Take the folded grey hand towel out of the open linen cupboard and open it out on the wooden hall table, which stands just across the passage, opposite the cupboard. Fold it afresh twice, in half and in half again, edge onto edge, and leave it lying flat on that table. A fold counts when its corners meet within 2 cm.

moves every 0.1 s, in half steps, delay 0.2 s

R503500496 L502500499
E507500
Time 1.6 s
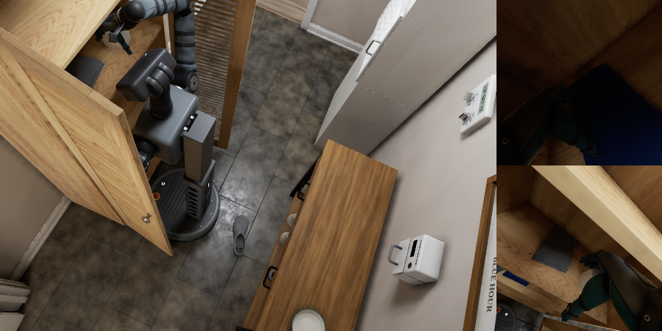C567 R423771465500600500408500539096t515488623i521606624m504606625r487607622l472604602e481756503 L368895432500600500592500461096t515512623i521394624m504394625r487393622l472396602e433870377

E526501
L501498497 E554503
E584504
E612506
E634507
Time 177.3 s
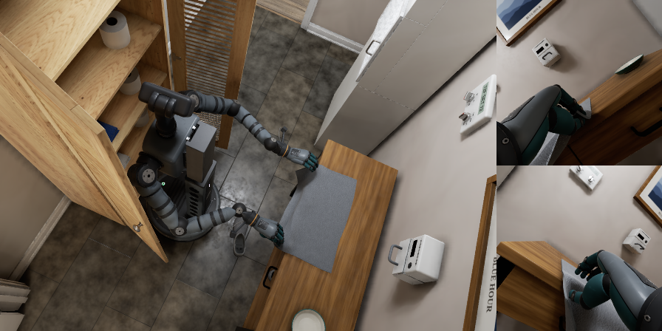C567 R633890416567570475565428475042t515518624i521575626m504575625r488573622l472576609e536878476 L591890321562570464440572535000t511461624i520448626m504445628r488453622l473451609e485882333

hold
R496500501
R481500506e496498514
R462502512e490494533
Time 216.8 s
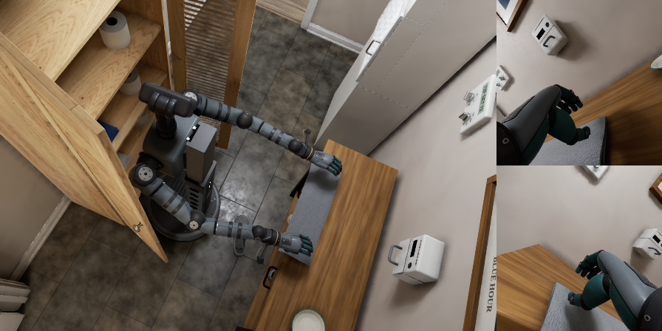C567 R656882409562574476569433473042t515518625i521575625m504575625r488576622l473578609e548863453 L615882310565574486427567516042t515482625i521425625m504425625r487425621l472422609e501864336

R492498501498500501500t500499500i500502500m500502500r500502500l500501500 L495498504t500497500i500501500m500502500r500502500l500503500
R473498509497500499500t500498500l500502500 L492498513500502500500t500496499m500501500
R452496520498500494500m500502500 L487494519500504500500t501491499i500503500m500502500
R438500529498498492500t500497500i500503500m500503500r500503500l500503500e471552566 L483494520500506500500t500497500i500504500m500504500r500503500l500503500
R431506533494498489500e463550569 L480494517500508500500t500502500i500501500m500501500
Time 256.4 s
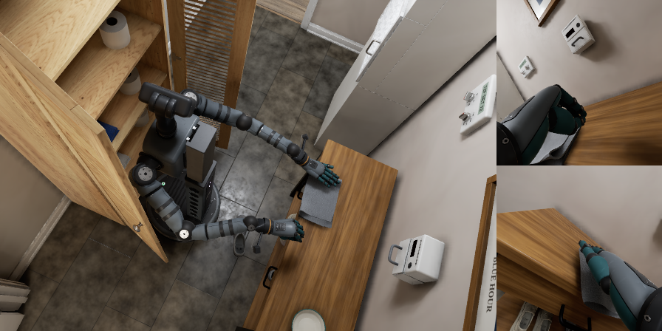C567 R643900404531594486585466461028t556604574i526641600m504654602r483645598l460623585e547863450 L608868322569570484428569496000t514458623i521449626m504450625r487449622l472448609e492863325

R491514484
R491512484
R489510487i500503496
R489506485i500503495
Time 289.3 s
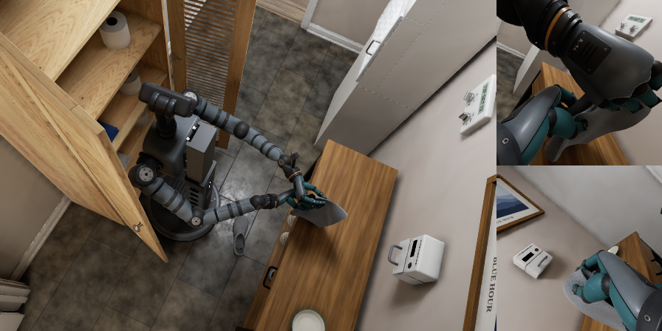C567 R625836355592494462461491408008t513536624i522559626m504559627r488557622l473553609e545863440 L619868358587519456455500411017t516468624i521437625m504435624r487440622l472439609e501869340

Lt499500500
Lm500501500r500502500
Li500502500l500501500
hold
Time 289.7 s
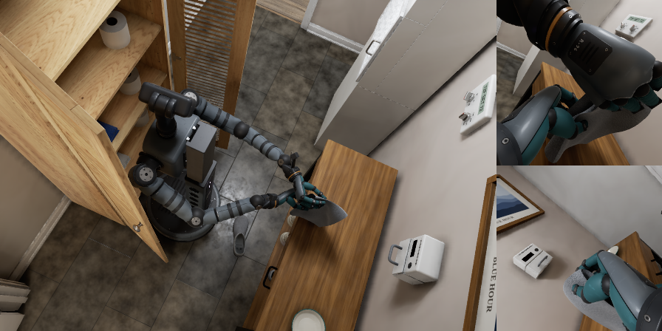C567 R625836355592494461461491408008t513536624i522559626m504559627r488557622l473553609e545863440 L619868358587519456455500411018t516468624i521436626m504435625r487440622l472439609e501869340

hold
hold
hold
hold
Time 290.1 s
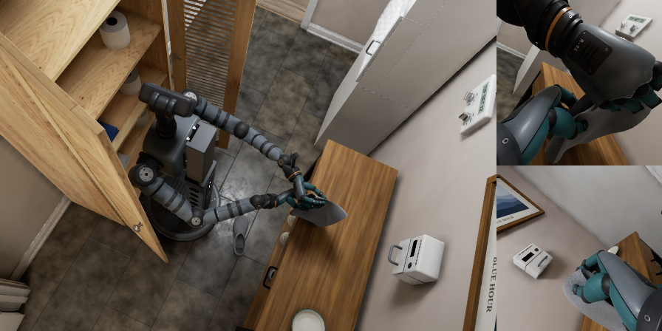C567 R625836355592494461461491408008t513536624i522559626m504559627r488557622l473553609e545863440 L619868358587519456455500411017t516469624i521437626m504436625r487441622l472440609e501869340

hold
hold
hold
hold
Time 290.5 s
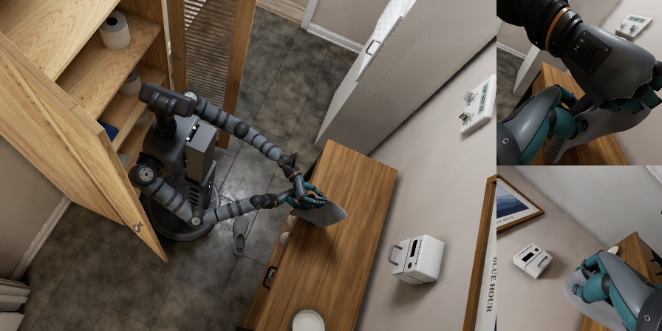C567 R625836355592494461461491408008t513536624i522559626m504559627r488557622l473553609e545863440 L619868358587519456455500411017t516469624i521437626m504436625r487441622l472440609e501869340

hold
hold
hold
hold
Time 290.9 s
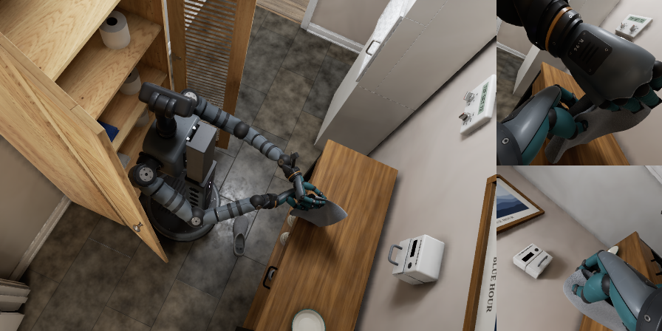C567 R625836355592494461461491408008t513536624i522559626m504559627r488557622l473553609e545863440 L619868358587519456455500411017t516469624i521437626m504436625r487441622l472440609e501869340

hold
hold
hold
hold
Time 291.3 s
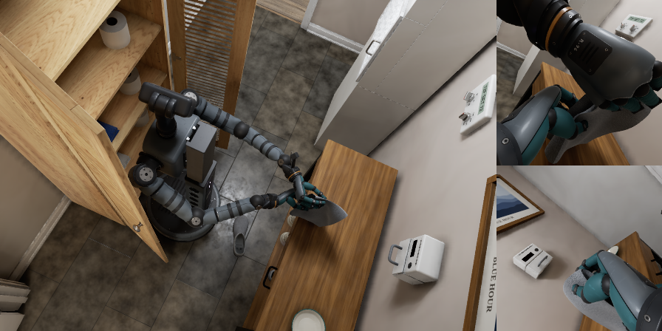C567 R625836355592494461461491408008t513536624i522559626m504559627r488557622l473553609e545863440 L619868358587519456455500411017t516469624i521437626m504436625r487441622l472440609e501869340

hold
hold
L497508499500498500500
L498518494
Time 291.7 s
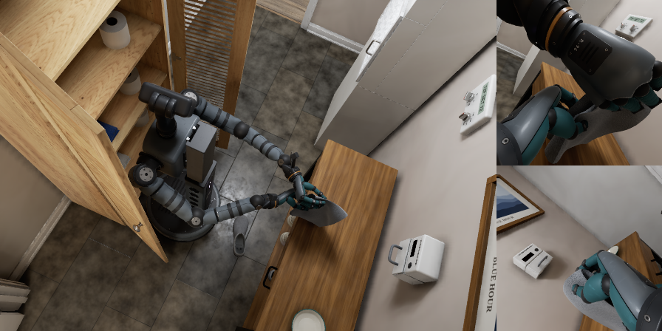C567 R625836355592494461461491408008t513536624i522559626m504559627r488557622l473553609e545863440 L619868358587519456455500411017t516469624i521437626m504436625r487441622l472440609e501869340

L498524494
Rl500499500 L497530499
L496530501
L496528501
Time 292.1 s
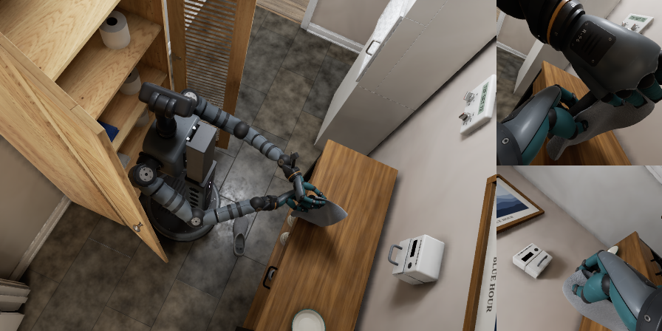C567 R625836354592495461461491408008t513536624i522559626m504559627r488557622l472554609e545863440 L619871357588519456456500410018t516469624i521437626m504436625r487441622l472440609e501870340

L494528502500500500500
L494528502
L492528501
L492524502
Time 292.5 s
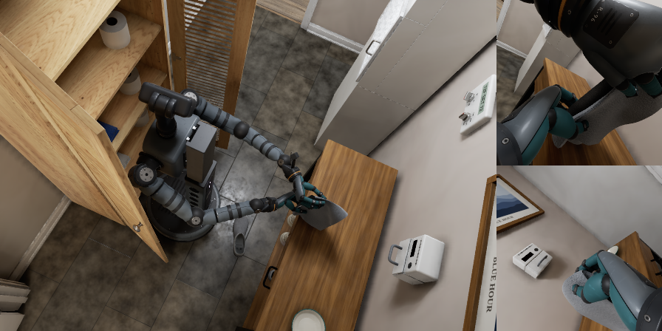C567 R625836355592495461461491408008t513536624i522559626m504559627r488557622l472554610e545863440 L619877357588519457456500410018t517469625i521437626m504436625r487441622l472440609e500872342

L492514502
L494506502
hold
hold
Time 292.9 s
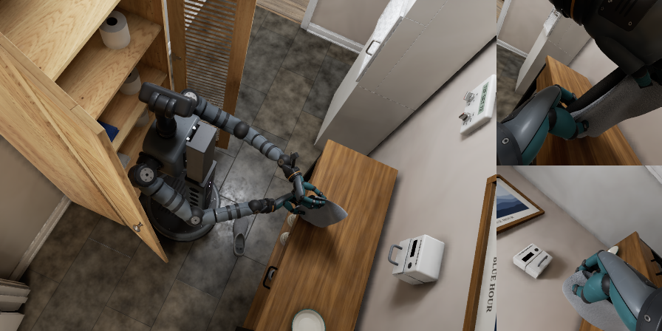C567 R625836355592494461461491408008t513536624i522559626m504559627r488557622l472554610e545863440 L618881357588519457456500410019t517470625i521437626m504436625r487441622l472440609e500874342

hold
hold
hold
hold
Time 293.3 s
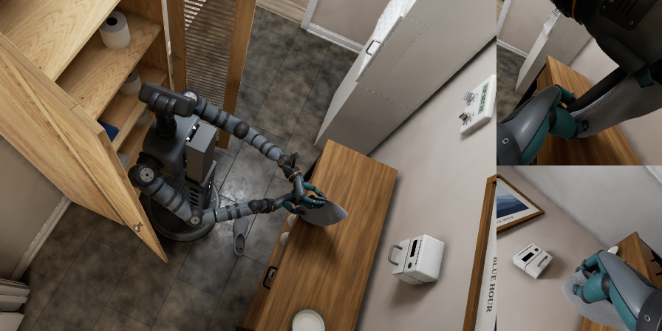C567 R625836355592494461461491408008t513536624i522559626m504559627r488557622l472554610e545863440 L618881357588519457456500410019t517470625i521437626m504436625r487441622l472440609e500874342

hold
hold
hold
hold
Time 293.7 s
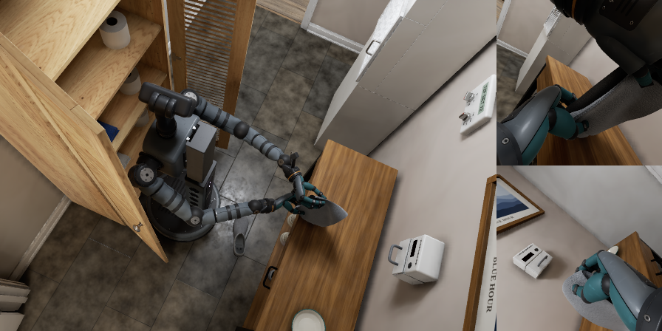C567 R625836355592494461461491408008t513536624i522559626m504559627r488557622l472554610e545863440 L618881357588519457456500410019t517470625i521437626m504436625r487441622l472440609e500874342

L496504501t498496499i499503499m500501500
Lt499492498i499505498m500502499
L496504501t499488497i499507498m500503499
Lt499488497i500507498
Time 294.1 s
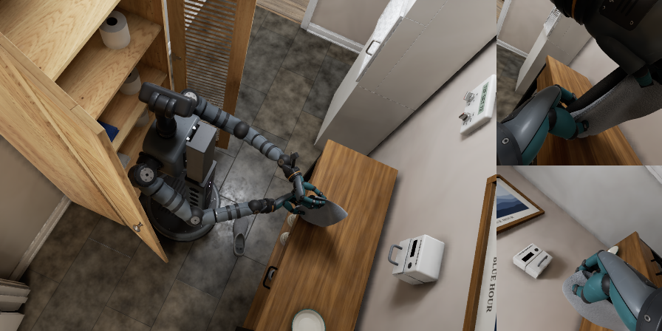C567 R625836355592494461461491408008t513536624i522559626m504559627r488557622l472554610e545863440 L618881357588519457456500410018t517469625i521437626m504436625r487441622l472440609e500874342

Lt499489497
Lm500503499r500502499l500501500
Li499508498
hold
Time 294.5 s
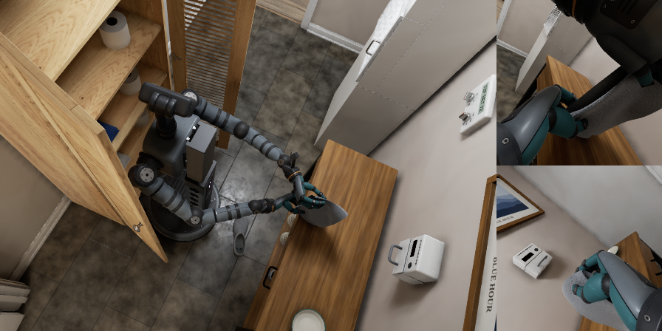C567 R625836355592494461461491408008t513536624i522559626m504559627r488557622l472554610e545863440 L618881357588519457456500410014t517466624i521437626m504437625r487441622l472440609e500874342

Lt499490497
hold
hold
hold
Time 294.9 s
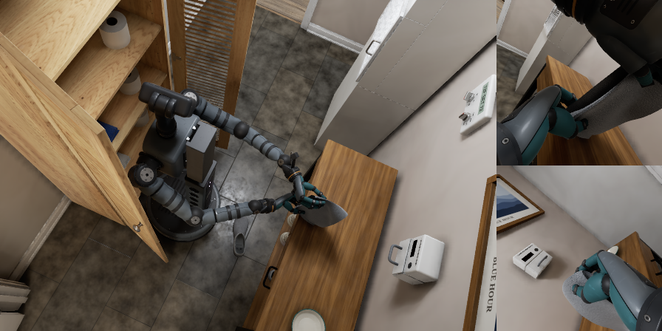C567 R625836355592494461461491408008t513536624i522559626m504559627r488557622l472554610e545863440 L618881357588519457456500410014t517466624i521438626m504437625r487442622l472441609e500874342

hold
hold
hold
hold
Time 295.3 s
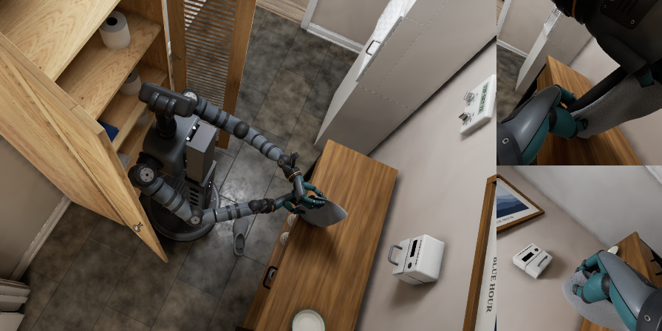C567 R625836355592494461461491408008t513536624i522559626m504559627r488557622l472554610e545863440 L618881357588519457456500410014t517466624i521438626m504437625r487442622l472441609e500874342

hold
hold
hold
hold
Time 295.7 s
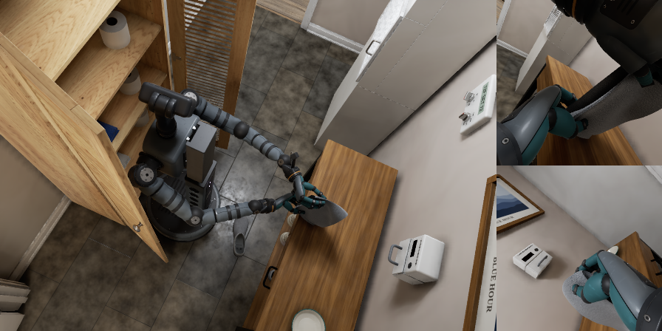C567 R625836355592494461461491408008t513536624i522559626m504559627r488557622l472554610e545863440 L618881357588519457456500410014t517466624i521438626m504437625r487442622l472441609e500874342

hold
hold
hold
hold
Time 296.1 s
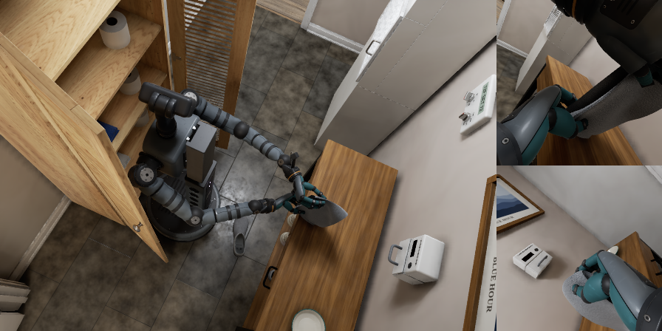C567 R625836355592494461461491408008t513536624i522559626m504559627r488557622l472554610e545863440 L618881357588519457456500410014t517466624i521438626m504437625r487442622l472441609e500874342

R497496503 L497504503
R501496515501500502500 L499506511497502503500
R506496525499498503500 L502506518494502506500
R508498531499496503500 L502508520492502509500e511500522
R508498531497496503500e507494523 L502512520490500509500
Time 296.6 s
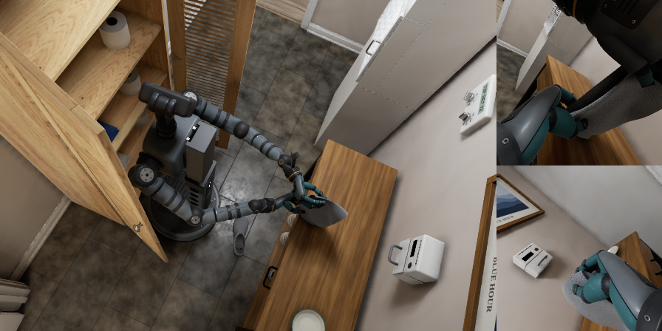C567 R625836356592495462461491408009t513535624i522559626m504559627r488557622l472554610e546864442 L619881359588519456455498411014t517466624i521438626m504437625r487442622l472441609e501874344

R505502530497496505500 L500514519487498511500
R505500530497496505500 L499514517485498511500
R505504528496496506500e504498520 L499518515485498511500
R504506526495498504500e502500518 L499518511487498511500
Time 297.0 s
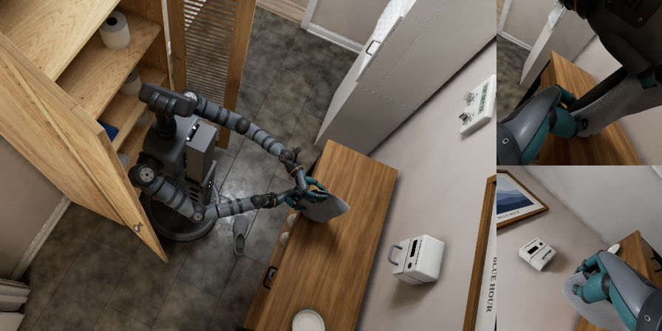C567 R629838364594499465465487407009t513535624i522558626m504559627r488557622l471554610e547864447 L620883364587521455457486411014t517466624i521438626m504437625r487442622l472441609e503872347

R501502516499498503500 L497514505492498507500
L494510500
L493508498499500503500
hold
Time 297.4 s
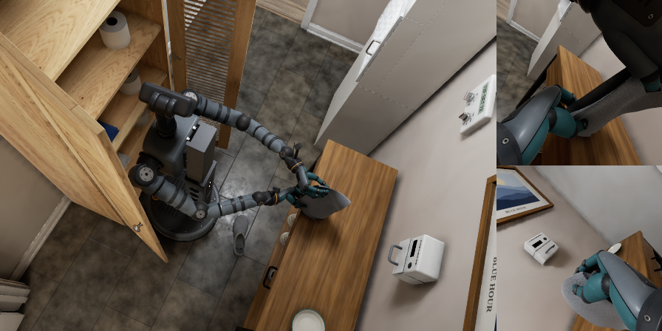C567 R630839367594500466467485407009t513535624i522558626m504559626r488557622l471554610e547863451 L621884366587522455459479411014t517466624i521438626m504437625r487442622l472441609e504870347

hold
hold
hold
hold
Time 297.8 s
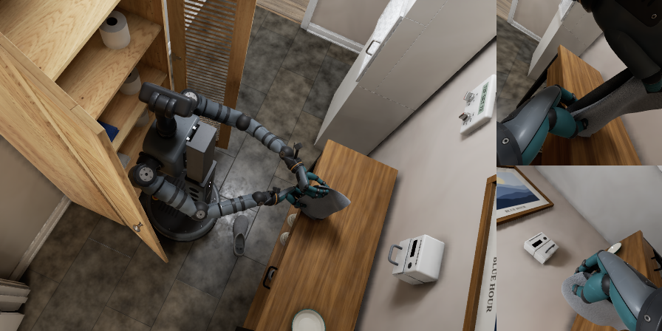C567 R630839367594500467467485407009t513535624i522558626m504559626r488557622l471554610e547863451 L621884366587522455459479411014t517466624i521438626m504437625r487442622l472441609e504870347

hold
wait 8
R497502516496496506500 L489514499492498507500
R499508530493492511500 L488518502483496512500
R500512534494490513500 L488520502479494513500
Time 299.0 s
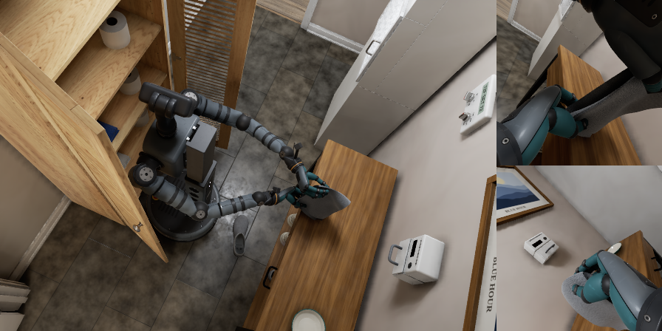C567 R630840369595502468468483407009t513535624i522558626m504559626r488557622l471554610e547864452 L620885366587522455460476411014t517466624i521438626m504437625r487442622l472441609e504870347

R502512533494490513500 L488520502479494513500
R501516529492490513500e492518509 L487520500477494514500
R501516529490492514500e493514511 L487520500475492514500e507488502
R501518529488492514500e492514509 L489520499475492514500e505496509
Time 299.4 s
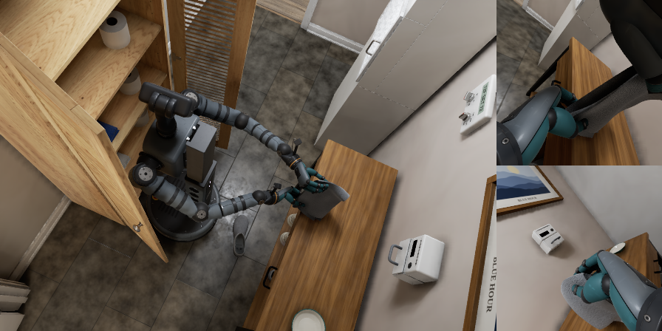C567 R631844376596510475478475406009t513535624i522558625m504559626r488557622l471554610e545869455 L619888367587522456468459415013t517466624i521438626m504437625r487442622l472441609e505866345

R502518527489492512500e494512508 L489518499477492514500e506498511
R501510516494496506500 L491514499486496509500
R498500507499498503500
hold
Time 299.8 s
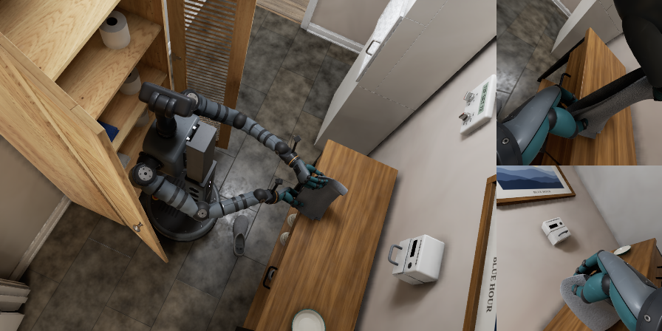C567 R633849381596517478485466407009t514535624i522558625m504559626r488557622l471554610e544872457 L618890368588523458476445420013t517466624i521438626m504437625r487441622l472441609e506865346

hold
hold
hold
hold
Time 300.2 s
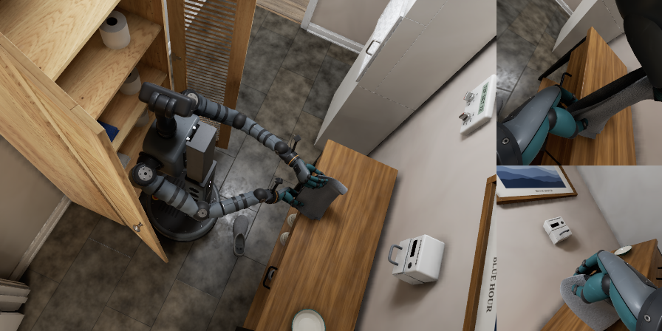C567 R633849382596517479486465407009t514535624i522558625m504559626r488557622l471554610e543873457 L618890368588523458476444420013t517466624i521438626m504437625r487441622l472441609e506865346

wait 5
Li500507498
Lt499494498i500505499m500501500r500499500l500498500
L492506494t498505500i500496500m500496501r500492500l500491500
L489506497i500498499m500499500r500494500l500493500
L478508503t497510500i500492499m500493500r501490499l500491500
L466502511502504499500t497512500i500490499m500492500r501489499l500490500
L453498517505508496500t498512500i499489500r500492500
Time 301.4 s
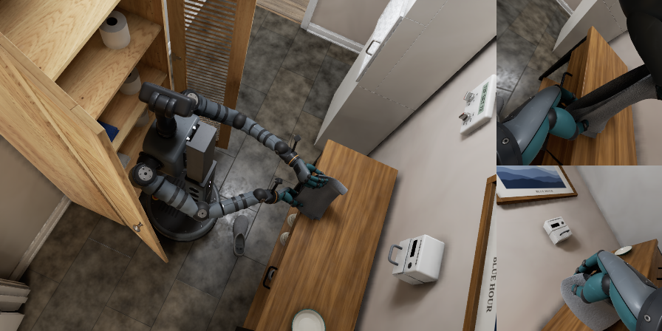C567 R633848382596517479486465407008t514535624i522558625m504558626r488557622l472554610e543872457 L617891368587523457476444421021t516471624i521435625m504435625r487435622l472434609e505867345

R495504497 L445494520509512495500t500505500i500496500
L440490515515516495500t501500500e467544490
L444486508522518495500
L465490501516512497500
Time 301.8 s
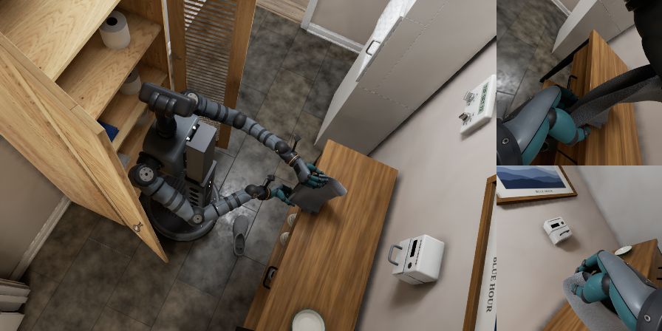C567 R633848382596517479485466407008t514535624i522558625m504558626r488556622l472553609e543872457 L607891371585524453470449420041t514482624i521425625m504427625r487426622l472425609e498875341

L487496500t500499500i500501500
hold
L498500501499500498500
hold
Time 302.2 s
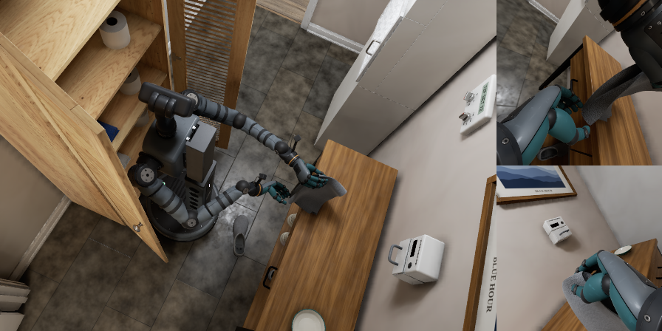C567 R633848382596517479485466407008t514535624i522558625m504558626r488556622l472553609e544872457 L601890372582527449463456418038t515480624i521427625m504427625r487426622l472424609e496878340

L497498499
hold
hold
hold
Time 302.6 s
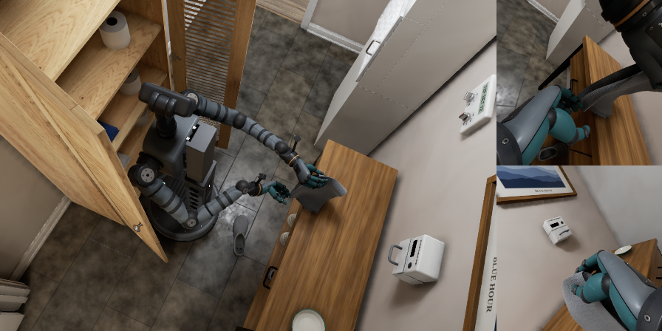C567 R633848382596517479485466407008t514535624i522558625m504558626r488556622l472553609e544872457 L601890372582526449463457418038t515480624i521427625m504427625r487426622l472424609e495878340

L499498498
hold
hold
hold
